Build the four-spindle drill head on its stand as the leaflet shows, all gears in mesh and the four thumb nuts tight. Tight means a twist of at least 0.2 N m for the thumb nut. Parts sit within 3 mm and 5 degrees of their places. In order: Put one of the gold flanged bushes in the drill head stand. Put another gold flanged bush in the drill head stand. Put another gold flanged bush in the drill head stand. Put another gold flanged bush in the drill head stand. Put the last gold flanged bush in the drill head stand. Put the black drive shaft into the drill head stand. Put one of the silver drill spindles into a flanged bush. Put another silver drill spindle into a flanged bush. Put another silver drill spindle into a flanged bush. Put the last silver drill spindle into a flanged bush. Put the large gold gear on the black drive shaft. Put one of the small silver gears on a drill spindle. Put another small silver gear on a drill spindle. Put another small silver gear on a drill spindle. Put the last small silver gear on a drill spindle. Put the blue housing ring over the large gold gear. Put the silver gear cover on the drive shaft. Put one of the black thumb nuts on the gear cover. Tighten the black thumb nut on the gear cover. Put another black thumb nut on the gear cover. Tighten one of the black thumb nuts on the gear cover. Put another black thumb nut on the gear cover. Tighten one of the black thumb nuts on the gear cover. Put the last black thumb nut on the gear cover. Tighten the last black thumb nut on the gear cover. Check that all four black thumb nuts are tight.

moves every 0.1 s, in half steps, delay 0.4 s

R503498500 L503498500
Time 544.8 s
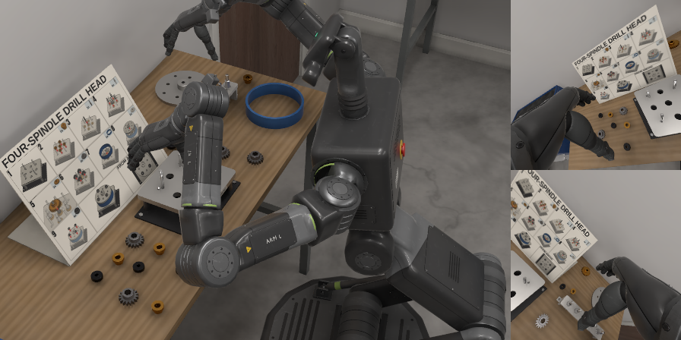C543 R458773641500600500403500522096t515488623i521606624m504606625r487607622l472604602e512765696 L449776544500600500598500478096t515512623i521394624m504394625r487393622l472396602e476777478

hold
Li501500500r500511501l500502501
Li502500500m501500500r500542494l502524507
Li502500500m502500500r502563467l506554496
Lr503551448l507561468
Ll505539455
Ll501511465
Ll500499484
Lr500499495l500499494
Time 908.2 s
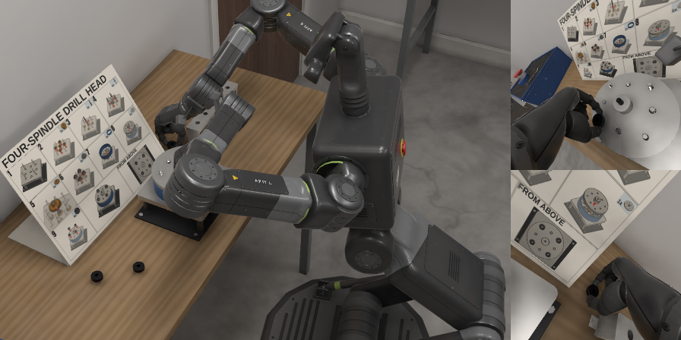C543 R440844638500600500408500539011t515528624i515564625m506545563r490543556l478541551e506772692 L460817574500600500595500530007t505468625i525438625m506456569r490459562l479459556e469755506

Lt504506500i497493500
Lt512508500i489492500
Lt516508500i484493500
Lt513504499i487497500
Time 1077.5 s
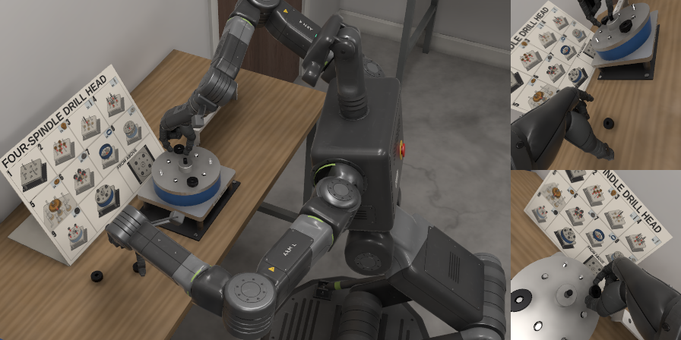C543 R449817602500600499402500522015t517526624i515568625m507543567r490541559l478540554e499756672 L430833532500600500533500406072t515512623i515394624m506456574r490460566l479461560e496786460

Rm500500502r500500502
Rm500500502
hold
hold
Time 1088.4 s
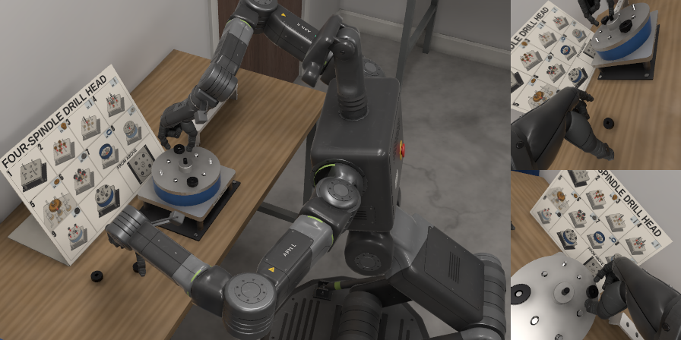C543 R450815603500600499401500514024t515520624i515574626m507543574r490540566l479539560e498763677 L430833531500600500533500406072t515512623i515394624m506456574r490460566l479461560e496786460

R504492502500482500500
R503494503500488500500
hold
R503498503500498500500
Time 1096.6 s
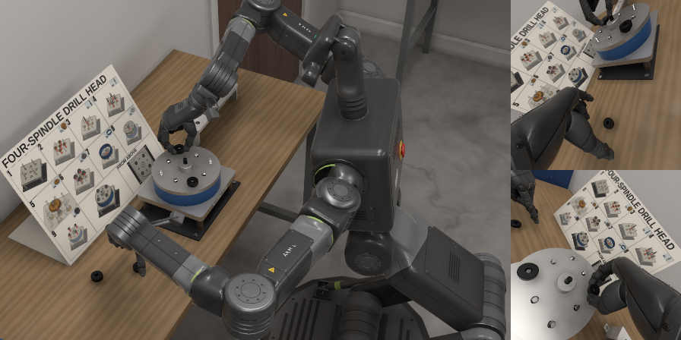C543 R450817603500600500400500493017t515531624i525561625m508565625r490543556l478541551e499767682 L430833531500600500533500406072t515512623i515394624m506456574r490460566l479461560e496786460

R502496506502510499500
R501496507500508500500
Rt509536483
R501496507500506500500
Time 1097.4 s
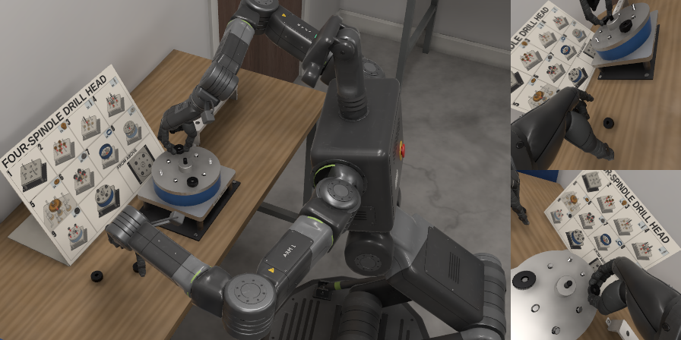C543 R450817603500600500400500503016t513531624i524561625m506566625r490543556l478541551e498765679 L430833531500600500533500406072t515512623i515394624m506456574r490460566l479461560e496786460

R502496509500506500500
R502496509500506500500
R504498502500500500500
R504498502500498500500t509536482m499478489
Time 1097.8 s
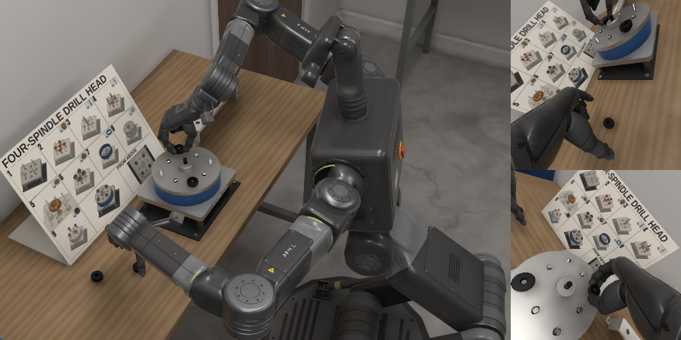C543 R450817602500600500400500506016t514532624i524561625m506566625r490543556l478541551e498765679 L430833531500600500533500406072t515512623i515394624m506456574r490460566l479461560e496786460

hold
hold
hold
hold
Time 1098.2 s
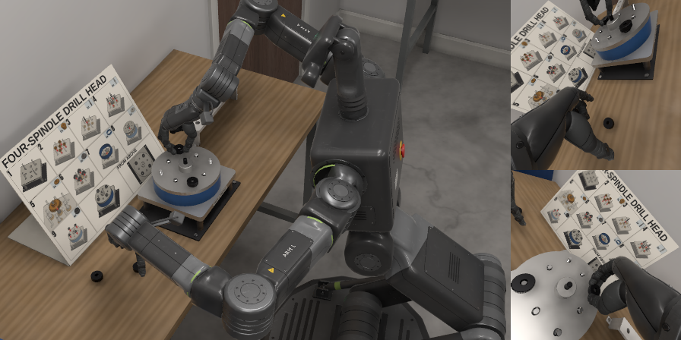C543 R450817602500600500400500506016t514532624i524560625m506566626r490543556l478541551e498765678 L430833531500600500533500406072t515512623i515394624m506456574r490460566l479461560e496786460

hold
hold
Rt508534483i496482493
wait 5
Rt506534483i497481492
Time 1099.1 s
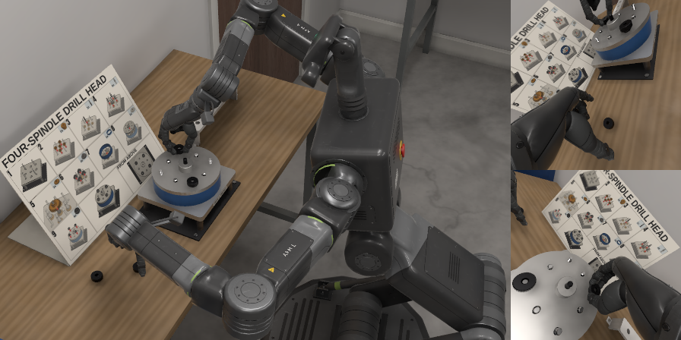C543 R450817602500600500400500506015t515533623i523561625m501565625r490543556l478541551e498765678 L430833531500600500533500406072t515512623i515394624m506456574r490460566l479461560e496786460

hold
hold
hold
hold
hold
hold
hold
Rt505534484m503478489
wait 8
Rt504533484m504477488
hold
hold
hold
R502496506500504500500
R502496506500508500500
R502498506500510500500
R502498506500510500500
R504496507500508500500
R504498507500508500500
R504498507500510500500
R502496509502510499500
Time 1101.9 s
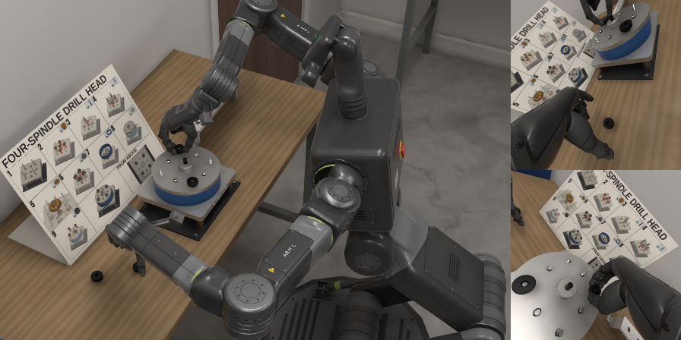C543 R450817602500600499400500509015t514533623i523561625m501565625r490543556l478541551e497765678 L430833531500600500533500406072t515512623i515394624m506456574r490460566l479461560e496786460

hold
hold
hold
hold
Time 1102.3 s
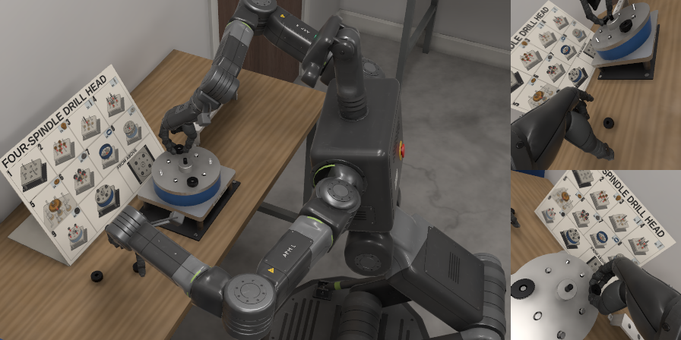C543 R450817602499600499401500514015t513533623i523561625m501565625r490543556l478541551e497765677 L430833531500600500533500406072t515512623i515394624m506456574r490460566l479461560e496786460

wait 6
Ri497481492
hold
hold
hold
Ri496480492
hold
hold
hold
Ri494480491
R503498503500500500500
R503498503
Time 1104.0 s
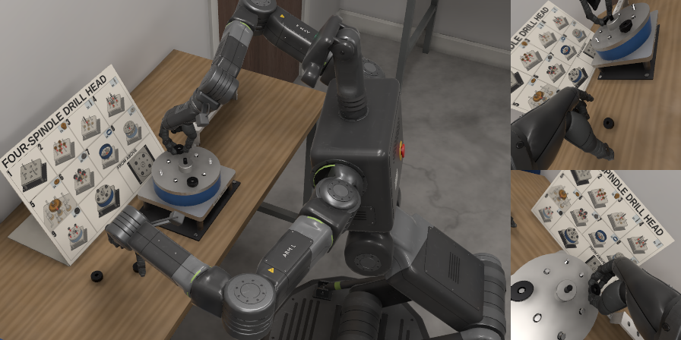C543 R450817602500600499401500516014t513532623i526559625m502564625r490543556l478541551e497764676 L430833531500600500533500406072t515512623i515394624m506456574r490460566l479461560e496786460

Ri497481492
hold
Rt505528489i498485494m504481491
Rt502511497i498494498m502493497
Rt499500500i499501500m499500500
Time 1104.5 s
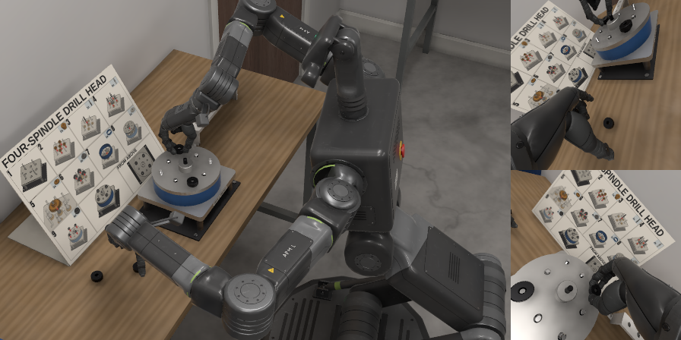C543 R450817602500600499401500515015t512532623i523560625m501564625r490543556l478541551e497764676 L430833531500600500533500406072t515512623i515394624m506456574r490460566l479461560e496786460

Rt499499500i498501500m498501500
Rt500499500i499502500m499501500
Rt500498500i499502500m499502500
Rt500494500i499506500m500504500r500499501l500500501
Rt501491500i499510499m502509500r500498504l500499504
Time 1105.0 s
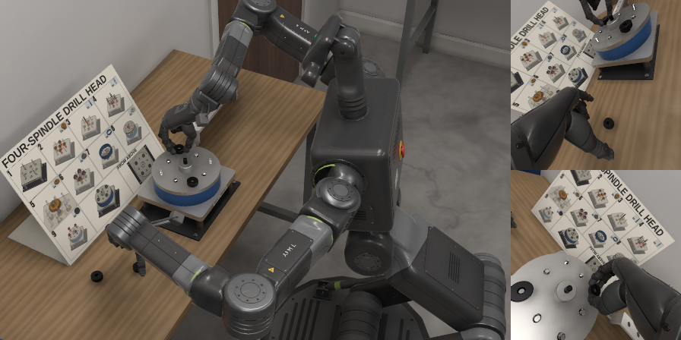C543 R450817602500600499401500516017t513531624i524561625m502565625r490543556l478541551e497764676 L430833532500600500533500406072t515512623i515394624m506456574r490460566l479461560e496786460

Rt502493500i500510499m503506500r500499503l501497504
Ri501505500m503502500r500499506l500499504
Rt502499500i501500500m503498500l500500502
R503496503501490502500m503498500r500500504l500500502
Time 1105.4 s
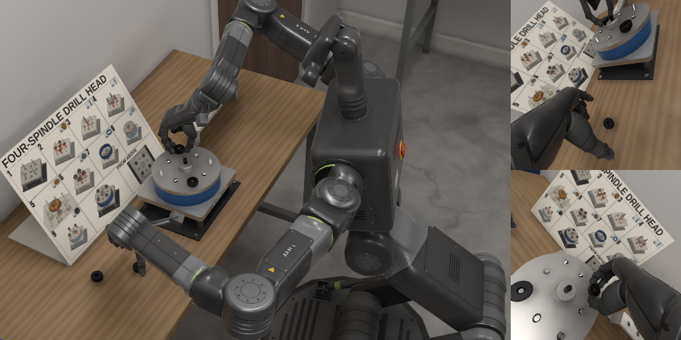C543 R450817602500600499401500516024t512528624i523565626m500568625r490543556l478542551e497764676 L430833532500600500533500406072t515512623i515394624m506456574r490460566l479461560e496786460

R503496503500476503500i500499500r500500502l501500502
R504498505498468501500r500500502
R503498503500466500500l501500502
R501498502500468500500r500500502l500500502
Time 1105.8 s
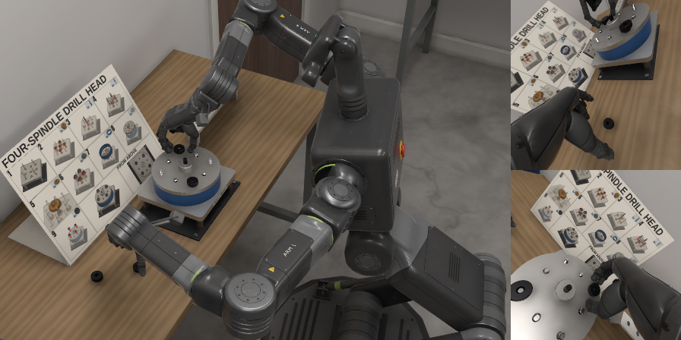C543 R450817602500600499401500516037t514521624i524573625m504573625r490541562l478540556e497764676 L430833532500600500533500406072t515512623i515394624m506456574r490460566l479461560e496786460

R501498502500472500500r500499501
R503498500500482500500
R501498502498492501500
hold
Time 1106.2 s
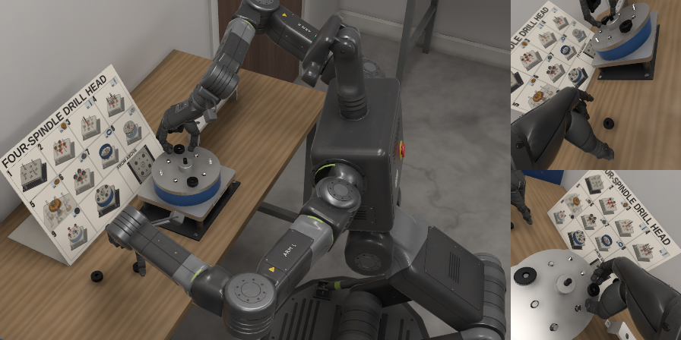C543 R450817603499600500400499496036t515521624i524572625m506572625r490541565l479540558e499766681 L430833532500600500533500406072t515512623i515394624m506456574r490460566l479461560e496786460

hold
R504498502
hold
hold
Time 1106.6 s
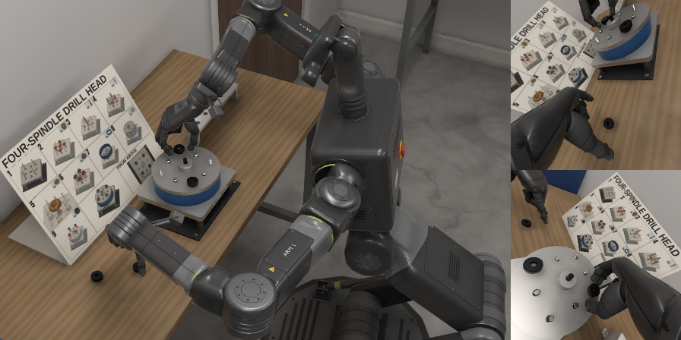C543 R450817603499600500402499482036t515521624i524572625m506572625r490540566l478540559e500768684 L430833532500600500533500406072t515512623i515394624m506456574r490460566l479461560e496786460

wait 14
R501496504
R500496506
R500496506500500500500
hold
hold
Rt500502500i500498500m500497500
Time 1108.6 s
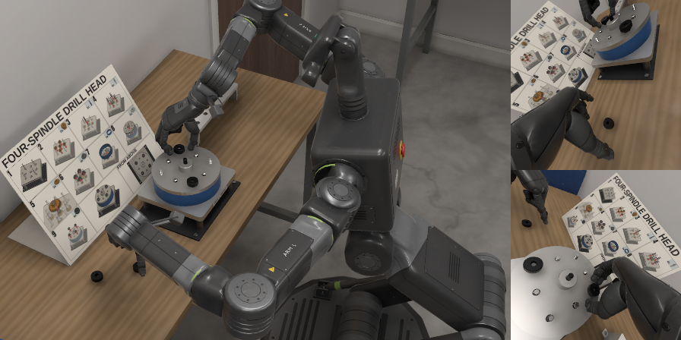C543 R450817603499600499402499482036t515521624i524572625m506572625r490540566l478540559e500769684 L430833532500600500533500406072t515512623i515394624m506456574r490460566l479461560e496786460

Rt500504500i500496500m500495500
Ri500496500m500495500
Rt500503500i500496500m500495500
Rt500503500i500496500m500495500
Ri500496500m500495500
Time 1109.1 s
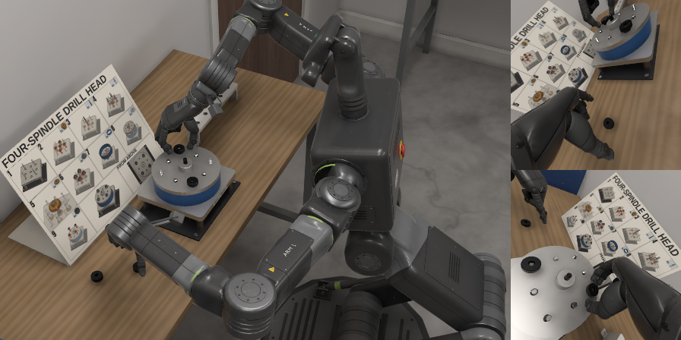C543 R450817604499600499402499482036t515521624i524572625m506572625r490540566l478540559e500769684 L430833532500600500533500406072t515512623i515394624m506456574r490460566l479461560e496786460

Rt500503500i500495500m500498500
Rt500503500i500498500m500500499
Rt500504501i500501500
Rt500506499i499496499m500495499
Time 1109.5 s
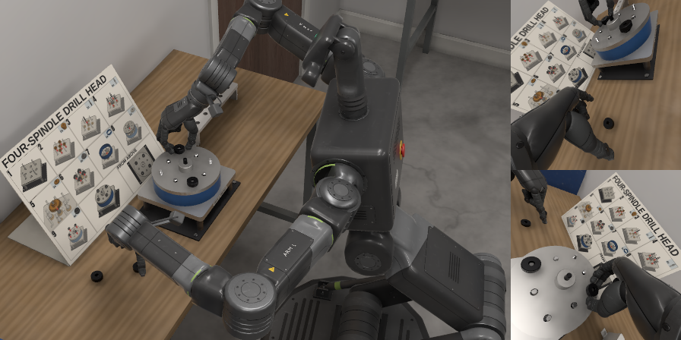C543 R450817604499600499402499482026t515525624i524567625m506565625r490540566l478540559e500769684 L430833532500600500533500406072t515512623i515394624m506456574r490460566l479461560e496786460

Rt502519494i498488496m499488496r500501498l501500498
Rt504530487i497481493m499482492r500500497
Rt504532485i497481493m499482491l501500497
Rt504533485i497480493m500482492r500500497
Rr500500497l500500498
Rt504526490i498484495m500486494l500500498
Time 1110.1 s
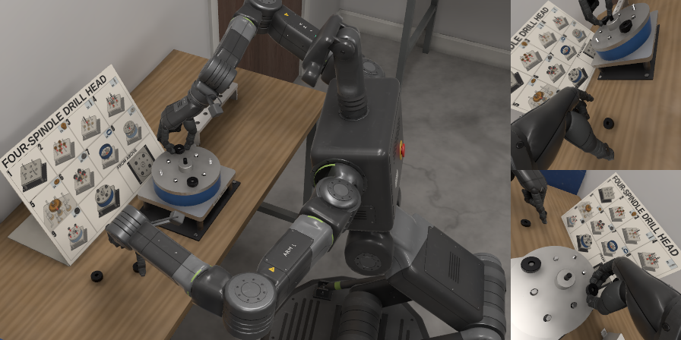C543 R450817604499600499402499482020t515529624i524565625m506564625r490540565l479540559e500768684 L430833532500600500533500406072t515512623i515394624m506456574r490460566l479461560e496786460

Rt503523492i498486496m498486495r500500497l500500498
Rl500501498
Rm499486494r500501497l500501498
hold
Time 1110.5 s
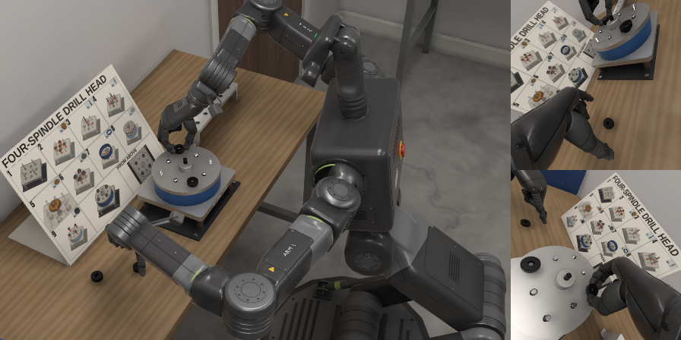C543 R450817604499600499402499482018t515530624i524563625m507563625r490540561l479540555e500769684 L430833532500600500533500406072t515512623i515394624m506456574r490460566l479461560e496786460

Rt504528489i497484494m500486493r500501498l500501498
Rt504531487i497482493m500484492
Rt505534485i497481492m500483491r500501499
R506498500500506500500m500483492
R506498500500512500500r500502499
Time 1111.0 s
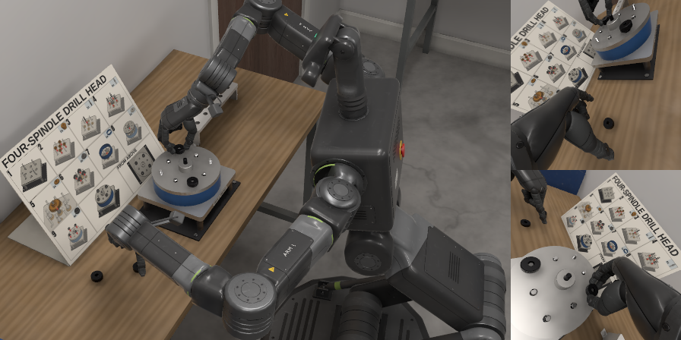C543 R450817604499600499402499482018t515529624i524563626m506562625r490541557l478541552e500769684 L430833532500600500533500406072t515512623i515394624m506456574r490460566l479461560e496786460

R506498500500514500500
R504498499500514500500
R504498499500514500500
R504498499500514500500
R504498499500514500500
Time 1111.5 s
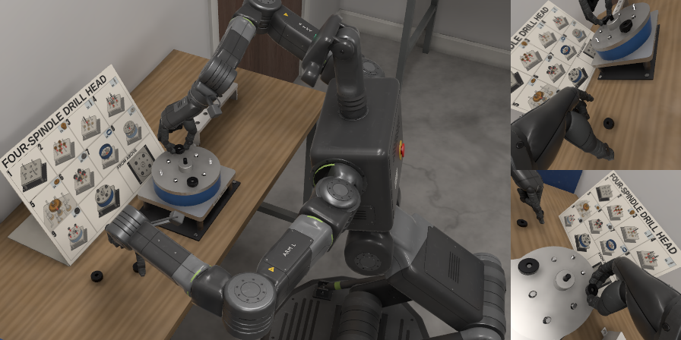C543 R450817604499600499401499486018t514530624i524563625m507562625r490542556l478542551e500768684 L430833532500600500533500406072t515512623i515394624m506456574r490460566l479461560e496786460

R504498499500514500500
R504498499499514498500t509533485
R503498500499514498500
R503498500500516500500
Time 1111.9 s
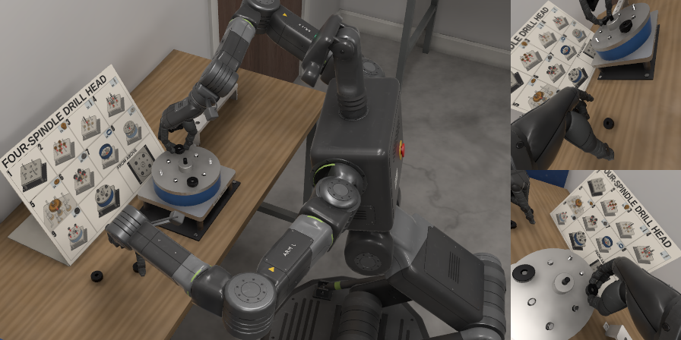C543 R450817604499600499400499496017t513530624i524563625m507562625r490543556l478542551e499767681 L430833532500600500533500406072t515512623i515394624m506456574r490460566l479461560e496786460

R504498499500516500500t511533485i496482493m498482491
R504498499502516499500
R504498502500514500500
R504496502500516500500t514533485
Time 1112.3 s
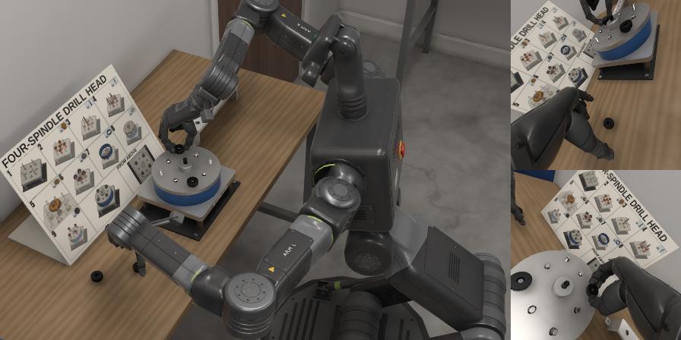C543 R450817604499600499400499506017t511530623i525562625m507562626r490543556l478542551e498766679 L430833532500600500533500406072t515512623i515394624m506456574r490460566l479461560e496786460

R504496502500516500500
R503496500500512500500
R503496500500508500500
R503496500500508500500t515533485i496481492
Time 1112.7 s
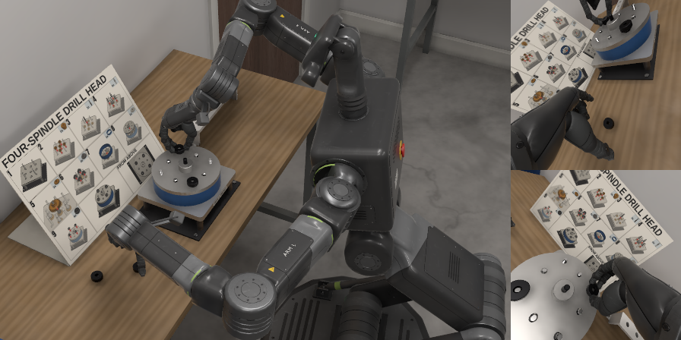C543 R450817603499600500401499516016t509531623i524562625m505562625r490543556l478542551e497765677 L430833531500600500533500406072t515512623i515394624m506456574r490460566l479461560e496786460

hold
R504498502500506500500
R504498502499508498500
hold
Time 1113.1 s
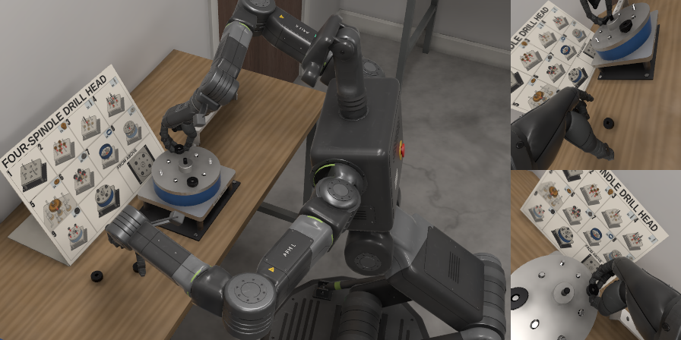C543 R450817603499600500403499524017t511531623i524563625m504562625r490543556l478542551e496764675 L430833532500600500533500406072t515512623i515394624m506456574r490460566l479461560e496786460

R504498502500506500500
R505496503500506500500
R504496502500508500500
R503496503500508500500
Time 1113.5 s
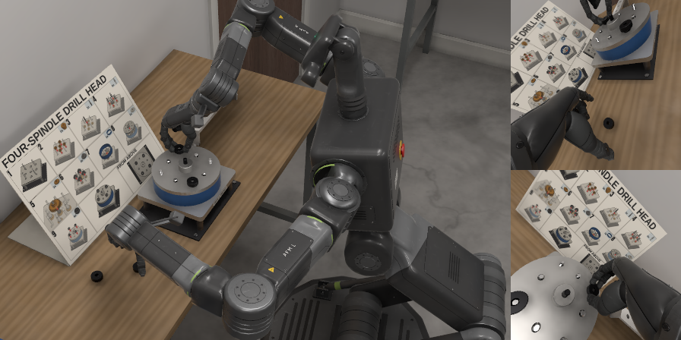C543 R450817603499600499404500528017t515531624i523563625m504562625r490543556l478542551e496764674 L430833531500600500533500406072t515512623i515394624m506456574r490460566l479461560e496786460

R504496502500506500500
R505496503500506500500t509533485i498481493
R504496505500506500500
R503496503500508500500
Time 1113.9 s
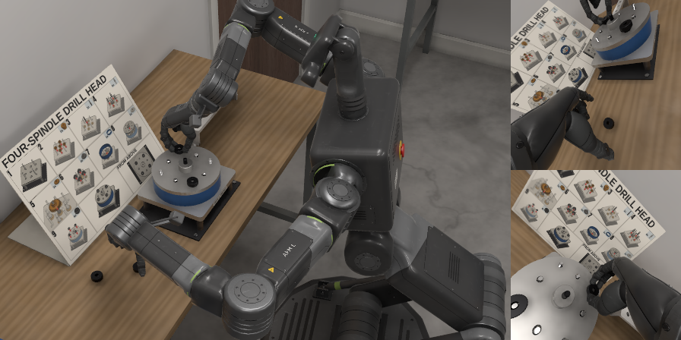C543 R450817603500600499405500531017t515530624i523563625m504562625r490543556l478542551e495764673 L430833531500600500533500406072t515512623i515394624m506456574r490460566l479461560e496786460

R504498502
R504498502500506500500
R504498502500508500500
R503496503500510500500
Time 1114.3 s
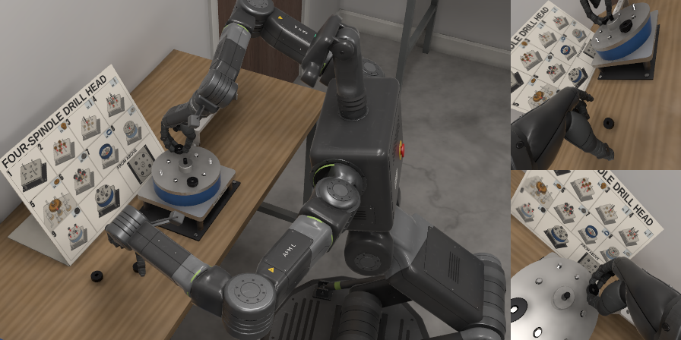C543 R450817603499600499406500534017t515530624i525562625m504562625r490543556l478542551e495763672 L430833531500600500533500406072t515512623i515394624m506456574r490460566l479461560e496786460

R504496505502512499500
R504496505502512499500
hold
hold
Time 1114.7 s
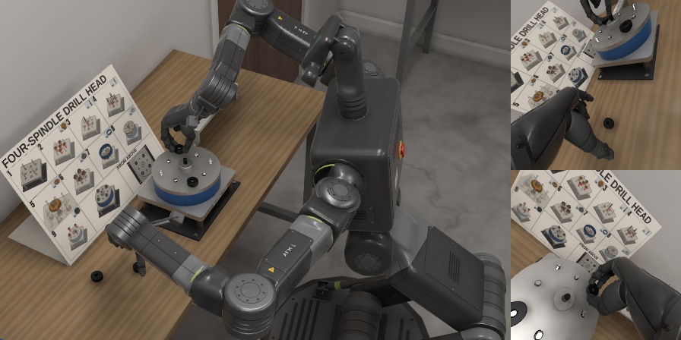C543 R450817603499600499407500538017t515531624i525562625m504563625r490543556l478542551e495763671 L430833532500600500533500406072t515512623i515394624m506456574r490460566l479461560e496786460

hold
hold
hold
Rt509533485i495481492m501481491
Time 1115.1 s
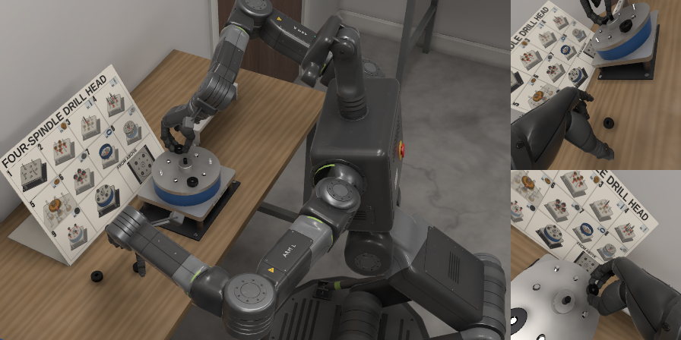C543 R450817603500600500410500543017t514531624i525562625m504563625r490543556l478542551e494763670 L430833531500600500533500406072t515512623i515394624m506456574r490460566l479461560e496786460

hold
hold
hold
hold
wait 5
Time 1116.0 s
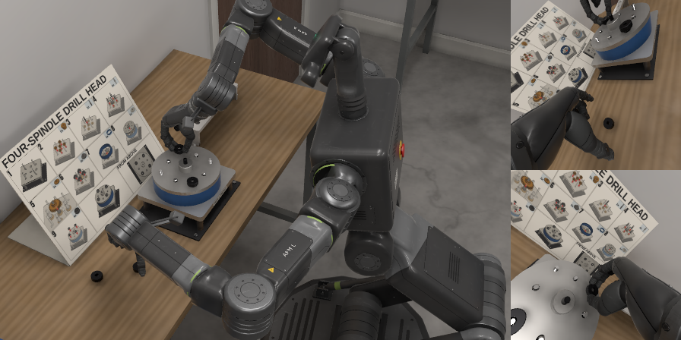C543 R450816603500600500410500543018t515530624i524562625m508563626r490543556l478542551e494763670 L430833531500600500533500406072t515512623i515394624m506456574r490460566l479461560e496786460

hold
hold
Rt510534484
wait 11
Rt511534485m498480490
hold
hold
hold
hold
hold
R503498497498500501500
hold
Ri498481493
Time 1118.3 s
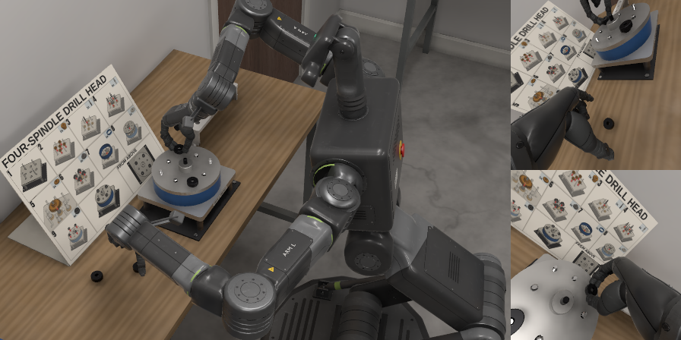C543 R450817604500600500410500543018t517529624i523563625m510562626r490543556l478542551e494763670 L430833532500600500533500406072t515512623i515394624m506456574r490460566l479461560e496786460

hold
Rt509536483i497480492m495480489
R505498496500504500500t508537482m495479489
R505496496500510500500
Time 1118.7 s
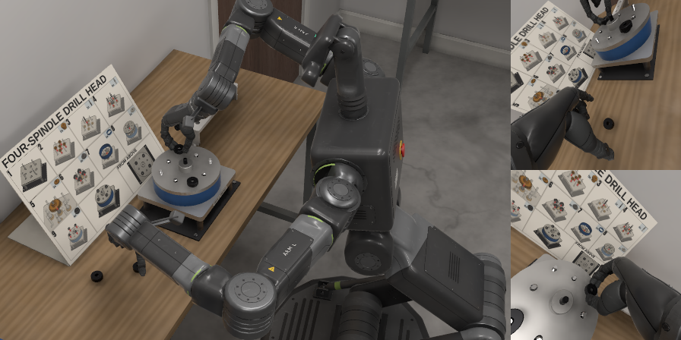C543 R450817604499600500410500543018t517529624i524563625m510562625r490543556l478542551e494763670 L430833532500600500533500406072t515512623i515394624m506456574r490460566l479461560e496786460

R502496496500512500500
R502496496500512500500t509537482m494478488
hold
hold
Ri497479492m500485492
